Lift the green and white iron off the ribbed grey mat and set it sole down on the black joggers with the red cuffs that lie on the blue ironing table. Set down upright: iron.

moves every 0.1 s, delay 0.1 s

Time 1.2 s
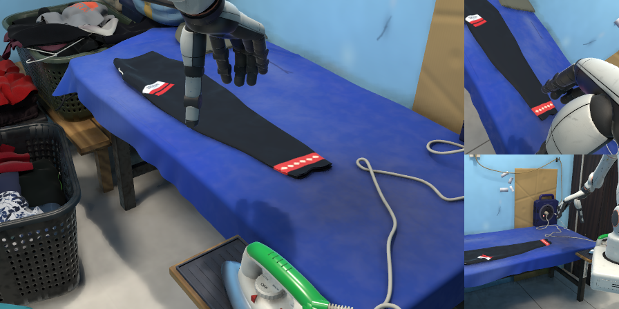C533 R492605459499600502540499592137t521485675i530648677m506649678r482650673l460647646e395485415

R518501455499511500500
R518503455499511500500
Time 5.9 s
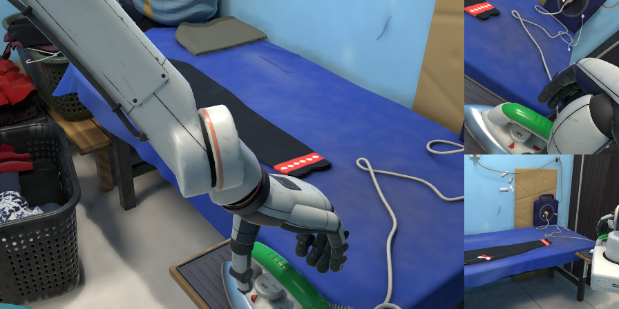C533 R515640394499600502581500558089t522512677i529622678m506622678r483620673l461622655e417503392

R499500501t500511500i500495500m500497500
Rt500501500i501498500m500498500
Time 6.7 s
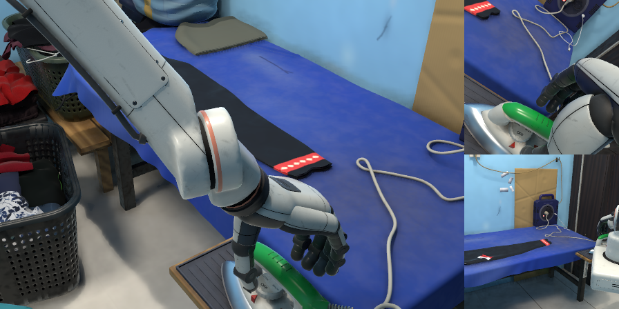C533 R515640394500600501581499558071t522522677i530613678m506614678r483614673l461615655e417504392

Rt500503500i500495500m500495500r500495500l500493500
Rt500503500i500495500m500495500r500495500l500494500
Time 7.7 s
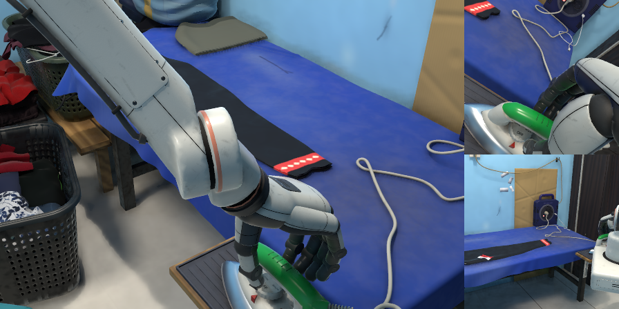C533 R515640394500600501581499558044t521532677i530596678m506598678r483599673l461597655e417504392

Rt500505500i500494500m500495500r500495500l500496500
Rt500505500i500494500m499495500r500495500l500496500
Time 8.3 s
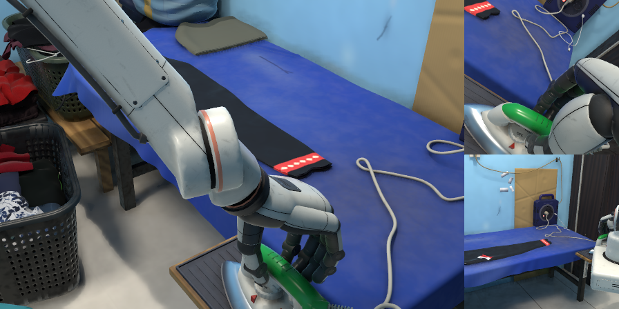C533 R515640394500600502581499558029t521540677i530591679m505590678r483591673l461589655e417504392

Rt501517495i500487497m500495498r500497499
Rt502528491i499482495m501491497r500495498
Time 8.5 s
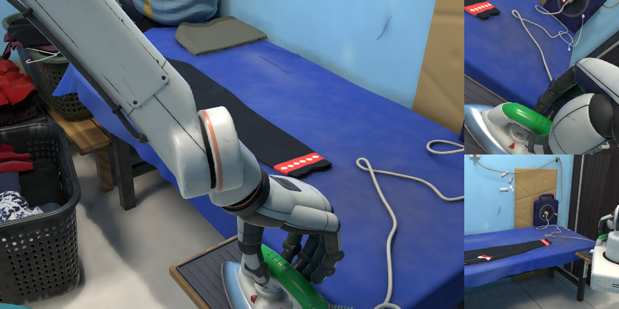C533 R515640394500600501581499558028t521541677i530590678m505591678r483590673l461587655e417504392

Rt503530489i499481494m501491496
Rt503531489i499481494m501490496l500499500
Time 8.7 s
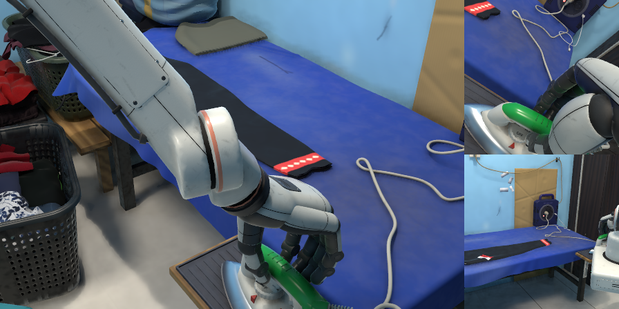C533 R515640394500600502581499558025t522543676i530589678m506589678r482590673l460586655e417504392

Rl500498500
Ri499481494
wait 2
R499498500
R499496500
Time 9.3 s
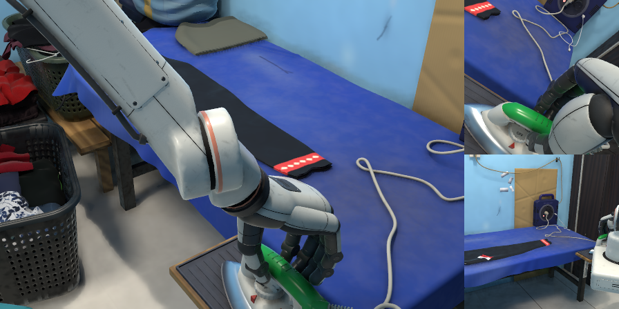C533 R515640394500600502581499558025t522543676i530589678m506589678r482590673l460584655e417504392

R500493501
R500490501
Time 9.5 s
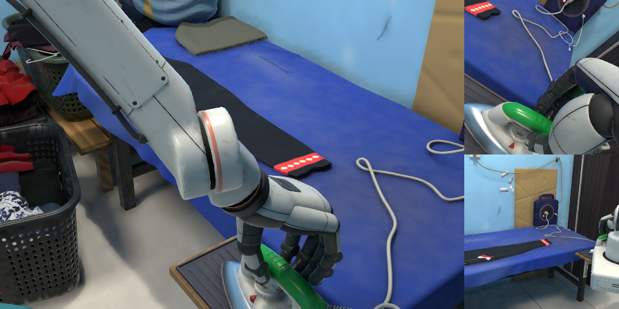C533 R515640394499600502581500558025t522543676i530589679m506589678r482589673l460584655e417504392

R500487501
R500486501
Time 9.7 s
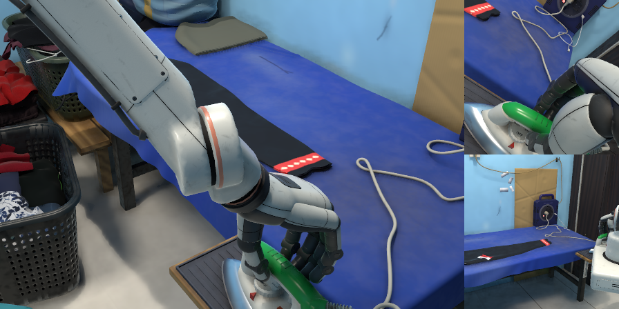C533 R515639394499600502581500558025t522543676i530589679m506589678r482589673l460584655e417503392

R500483501
R499484501
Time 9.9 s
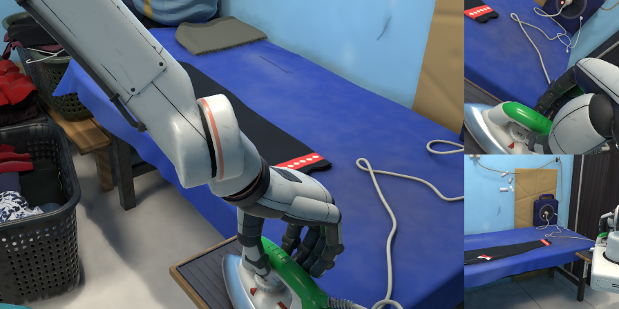C533 R515636394500600502581499558025t522543676i530589679m506589678r482589673l460584655e416502392

R499485501
R500487501
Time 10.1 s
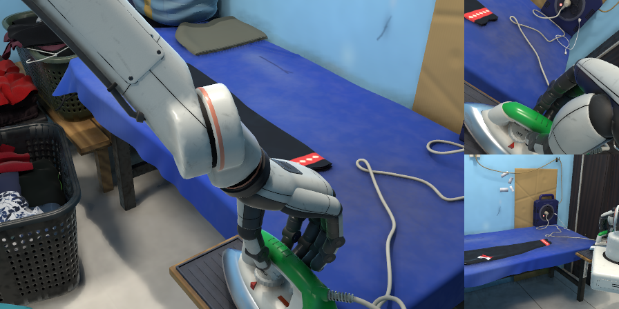C533 R515633394500600502581499558025t522543676i530589679m506589678r482589673l460584655e414500393

R500489500
R500490500
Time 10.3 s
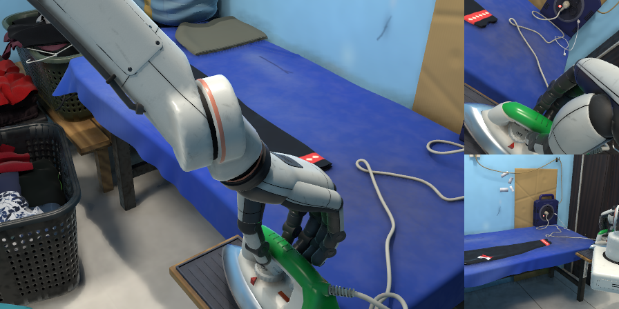C533 R515631394500600502581499558025t522543676i530589679m506589678r482589673l460584655e413499393

R500492500
R499493501t501530490r501495498
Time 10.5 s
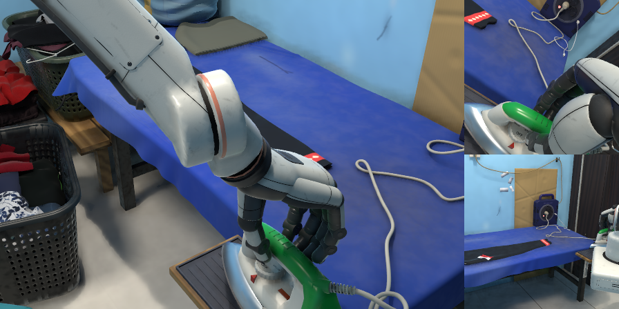C533 R515630394500600502581500558025t522543676i530589679m506589678r482589673l460584655e413499393

hold
hold
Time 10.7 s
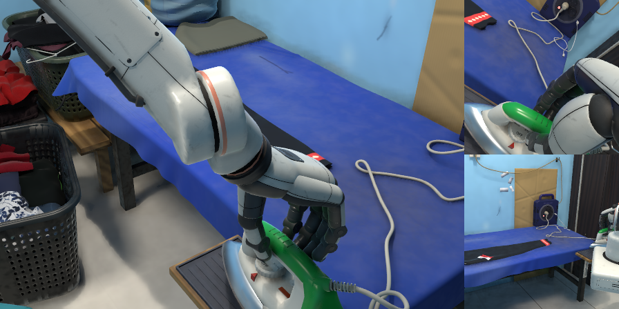C533 R515629394499600502581500558025t522543676i530589679m506589678r483589673l460584655e412498393

hold
R499494502
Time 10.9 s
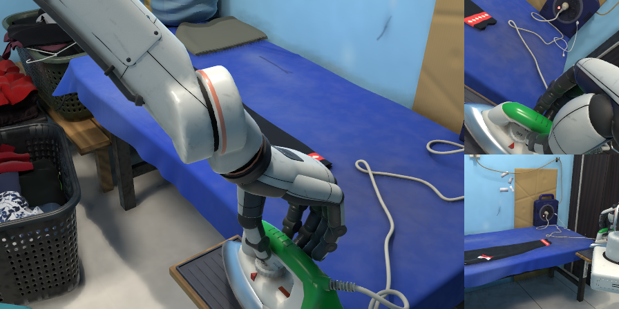C533 R515629394499600502581500558025t522543676i530589679m506589678r483589672l460584655e412498393

R499491503
R498490506
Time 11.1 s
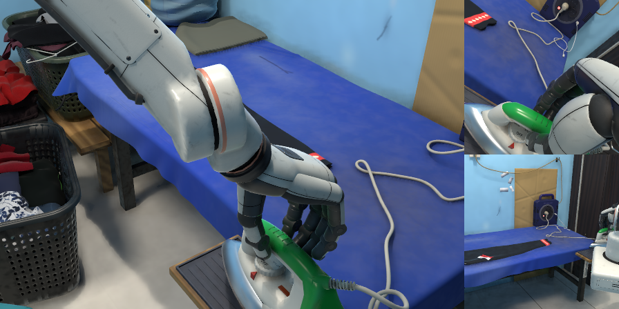C533 R515628394499600502581499558025t522543676i530589679m506589678r483589672l460584655e412498394

R497491509
R497491512
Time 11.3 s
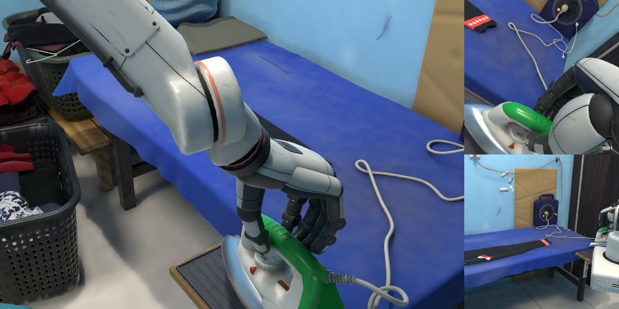C533 R515627396499600502581500558025t522543676i530589679m506589678r483589672l460584655e411497394

R497490514
R496491517
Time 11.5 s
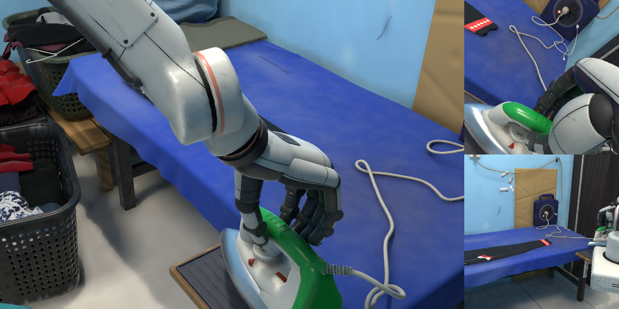C533 R514626399500600502581499558025t522543676i530589679m506589678r483589672l460584655e410496396

R496492521
R496493524500499499500
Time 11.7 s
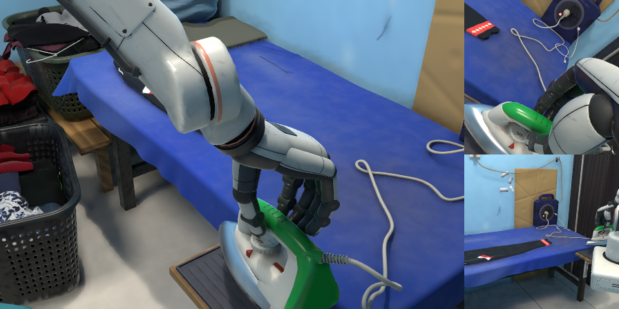C533 R513624403499600501581500558025t522543676i530589679m506589678r483589672l460584655e409495397

R496493526
R495493528
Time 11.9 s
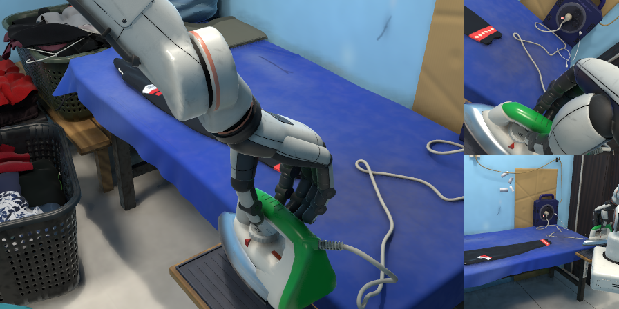C533 R513624408500600501581499559025t522543676i530589679m506589678r483589672l460584655e408494399

R494492529501499500500
R494494530
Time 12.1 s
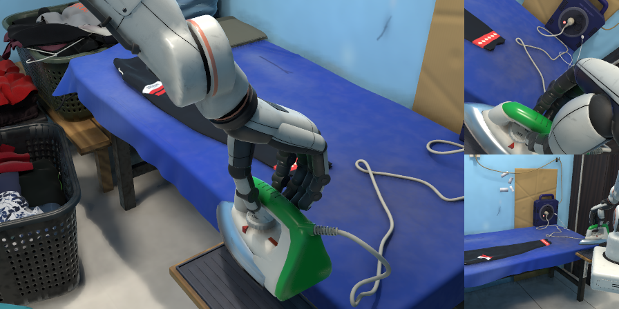C533 R512623414500600501581499559025t523543677i530589679m506589678r483588672l460584655e407492402

R495494532t500530490m500491497r500497499
R494495536500499500500
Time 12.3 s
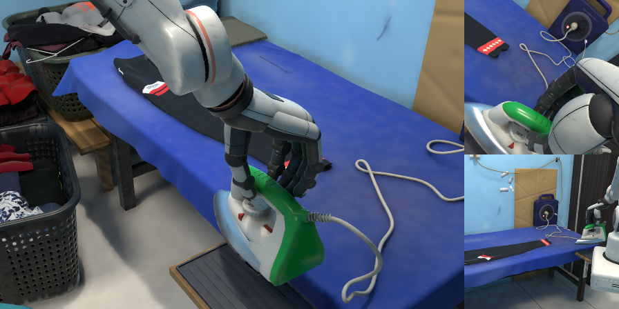C533 R511622421500600502581499559025t523543677i530589679m506589678r483588672l460584655e405491404

R493495538
R494494540
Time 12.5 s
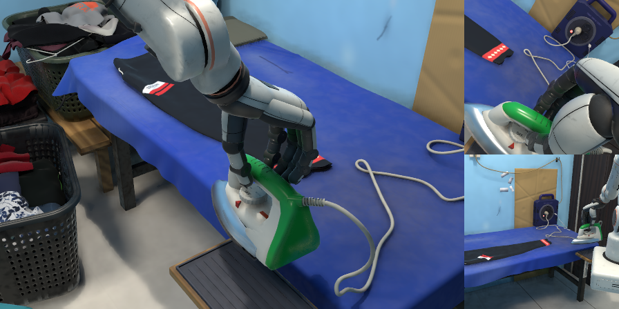C533 R509622429499600502580499560025t523543677i530589679m506589678r483588672l460584655e405491407

R494493539500499499500
R493494539
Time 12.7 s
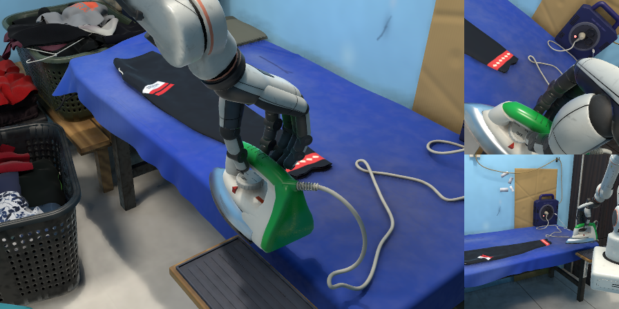C533 R508621438500600502580499560025t523543677i530589679m506589678r483588672l460584655e403490411

R493495540501499500500
R493495541
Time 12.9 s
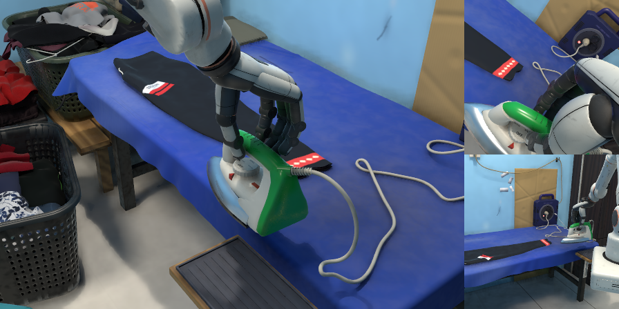C533 R507620447500600501580499560025t523543677i530589679m506589678r483588672l460584655e402489414

R492496541501498499500
R493497541
